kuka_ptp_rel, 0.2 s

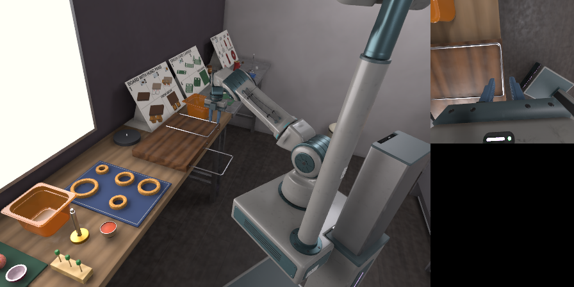R joints -7 70 -41 55 42 67 28, 734 -111 112, 0 0 -100, -83 -56 -1, 32. Torso joints 580. Base. Camera -318 692 833, 66 -51 -55, -58 -81 7

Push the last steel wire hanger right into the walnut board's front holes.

PTP_REL {A1 0.14, A2 0.87, A3 0.26, A4 -0.21, A5 0.24, A6 -0.69, A7 0.49}
